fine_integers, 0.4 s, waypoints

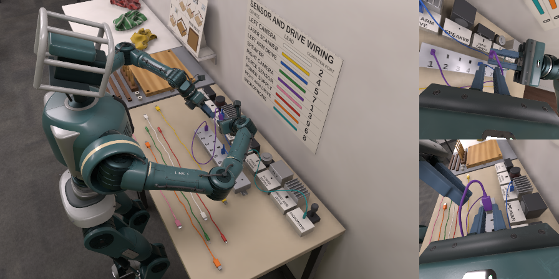R 546 40 185, -1 86 -50, 100 0 -1, 16. L 506 68 218, 50 -43 -75, -1 -87 49, 19. Base. Camera -12 -936 1167, 33 64 -70, 89 -46 0
54622,4017,18519,-15847,-15799,-8972,1599,50567,6772,21751,25459,1655,6818,1894,0,0,0

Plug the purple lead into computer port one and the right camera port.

54635,4004,18505,-15847,-15801,-8973,0,53471,6270,21019,25474,1818,6694,1898,1,-2,0
